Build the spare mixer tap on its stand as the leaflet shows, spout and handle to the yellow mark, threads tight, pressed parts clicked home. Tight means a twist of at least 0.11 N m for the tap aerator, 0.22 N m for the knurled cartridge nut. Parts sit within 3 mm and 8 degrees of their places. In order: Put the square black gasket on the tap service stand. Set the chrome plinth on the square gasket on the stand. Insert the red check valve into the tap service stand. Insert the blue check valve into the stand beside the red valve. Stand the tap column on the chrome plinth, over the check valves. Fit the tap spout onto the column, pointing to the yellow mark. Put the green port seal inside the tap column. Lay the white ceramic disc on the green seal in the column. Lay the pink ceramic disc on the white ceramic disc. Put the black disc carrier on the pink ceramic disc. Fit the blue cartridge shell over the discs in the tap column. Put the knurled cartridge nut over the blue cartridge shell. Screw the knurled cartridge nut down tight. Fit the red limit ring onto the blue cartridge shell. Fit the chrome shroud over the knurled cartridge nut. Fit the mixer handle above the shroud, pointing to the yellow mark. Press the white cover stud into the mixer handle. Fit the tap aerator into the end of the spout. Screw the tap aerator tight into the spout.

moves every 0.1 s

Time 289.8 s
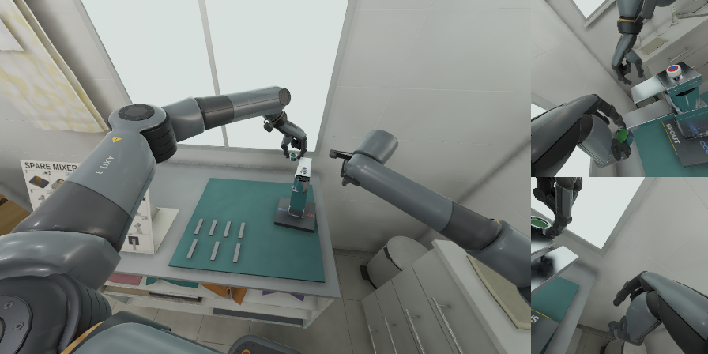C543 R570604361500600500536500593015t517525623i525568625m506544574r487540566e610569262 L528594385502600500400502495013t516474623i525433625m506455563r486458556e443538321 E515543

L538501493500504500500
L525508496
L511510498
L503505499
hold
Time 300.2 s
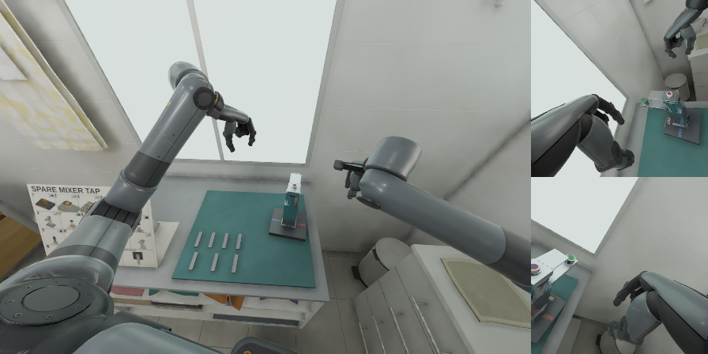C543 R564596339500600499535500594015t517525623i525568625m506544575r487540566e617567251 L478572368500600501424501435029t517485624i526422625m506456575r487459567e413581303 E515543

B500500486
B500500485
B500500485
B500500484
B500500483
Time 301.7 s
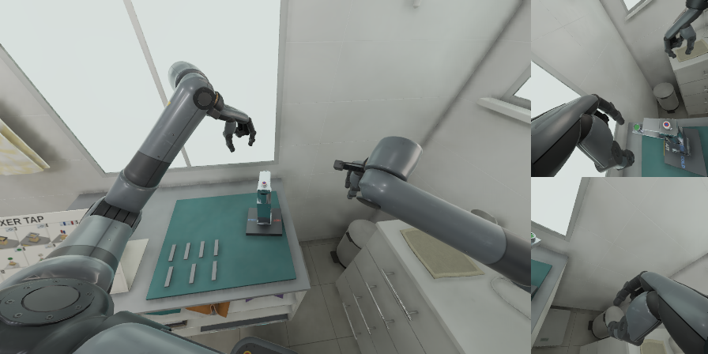C543 R564596339500600499535500594015t517525623i525568625m506544575r487540566e617567250 L478572368500600501424501435029t517485624i526422625m506456575r487459567e413581303 E515543

B501500486
B500500487
B500500488
B500500490
B500500491
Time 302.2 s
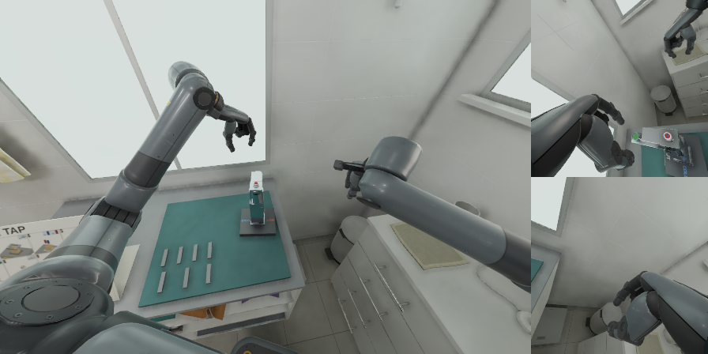C543 R564596339500600499535500594015t517525623i525568625m506544575r487540566e617567251 L478572368500600501424501435029t517485624i526422625m506456575r487459567e413581303 E515543

B500500492
B500500494
B500500496
B500500497
hold
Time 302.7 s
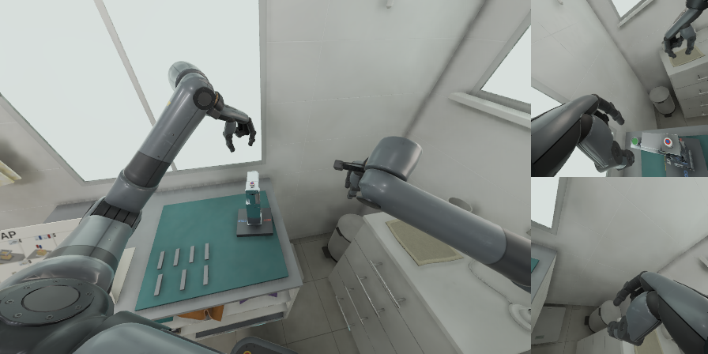C543 R564596339500600499535500594015t517525623i525568625m506544575r487540566e617567251 L478572368500600501424501435029t517485624i526422625m506456575r487459567e413581303 E515543

hold
hold
hold
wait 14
B500500498
B499500489
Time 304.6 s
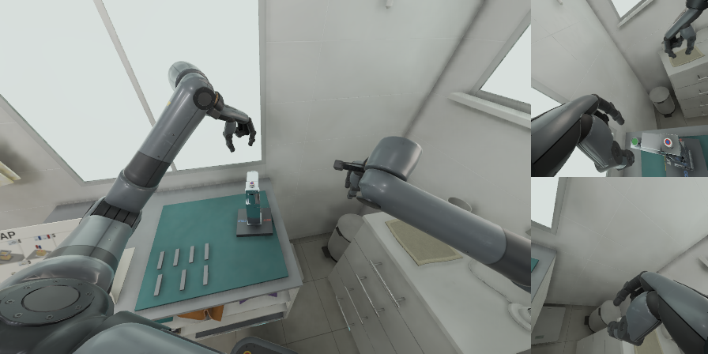C543 R564596339500600499535500594015t517525623i525568625m506544575r487540566e617567251 L478572368500600501424501435029t517485624i526422625m506456575r487459567e413581303 E515543

B496500474
R501500499 L502500499 B494500457
R503499497 B493500445
L503498498 B491501435
R502500499 L502499500 B490501430
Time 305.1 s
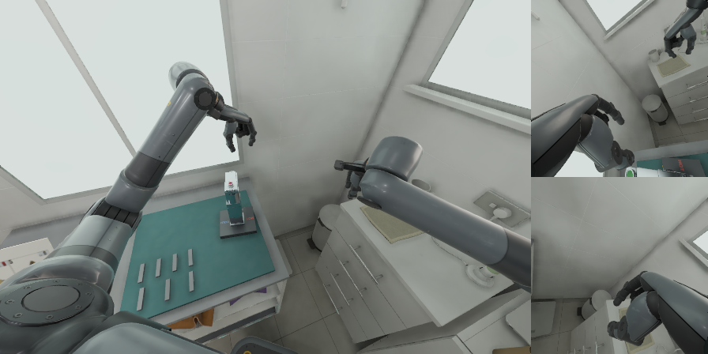C543 R564596339501600499535501594015t517525623i525568625m506544575r487540566e617567251 L479572368500600501424501435029t517485624i526422625m506456575r487459567e413581303 E515543

B490501429
B491501432
B492501438
B493500447
B494500460
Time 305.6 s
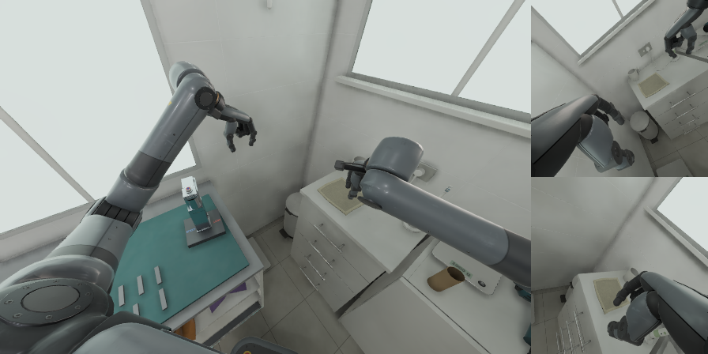C543 R565596339500600499535500594015t517525623i525568625m506544575r487540566e617567251 L479572368500600501424501435029t517485624i526422625m506456575r487459567e413581303 E515543

R498500501 L498500500 B496500474
B499500488
R497500501 L497500500 B504500491
B510500482
R501501502 B518500465
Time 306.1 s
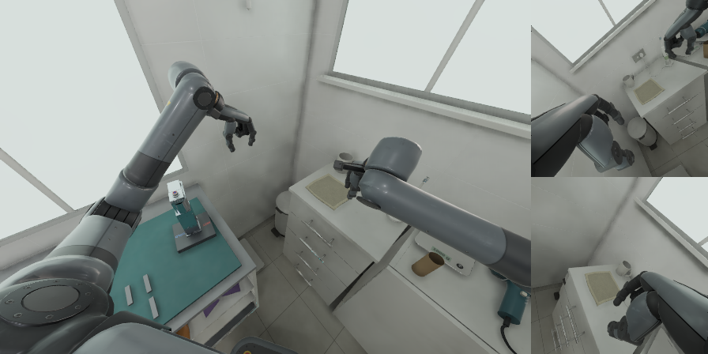C543 R564595339501600500535500594015t517525623i525568625m506544575r487540566e618567252 L478571368501600501424501435029t517485624i526422625m506456575r487459567e414581303 E515543

L504501502 B525499449
R505502502 B530498437
R504501501 L505501502 B534498430
R502500499 B537497427
B538497425
